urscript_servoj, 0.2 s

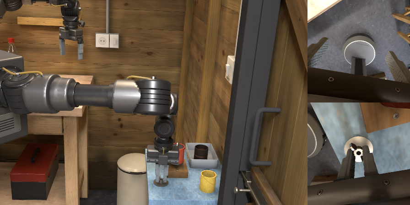R joints 104 66 -125 102 -67 1 86, 445 -502 19, 0 0 -100, 63 -78 0, 16. L joints 129 6 -122 66 -84 46 141, 595 154 333, 0 0 -100, 0 -100 0, 110. Torso joints 731. Camera -540 -1202 730, 75 57 -33, 62 -78 5
servoj([1.8226, 1.1446, -2.1854, 1.7760, -1.1742, 0.0236, 1.4999]) # right
rq_move(218) # right
servoj([2.2482, 0.1039, -2.1365, 1.1497, -1.4608, 0.7999, 2.4624]) # left
rq_move(0) # left
set_torso([0.731])

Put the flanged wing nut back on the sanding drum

servoj([1.9140, 1.1485, -2.2130, 1.8009, -1.2217, 0.0601, 1.4356]) # right
rq_move(255) # right
servoj([2.2531, 0.1031, -2.1387, 1.1471, -1.4642, 0.8050, 2.4574]) # left
set_torso([0.729])
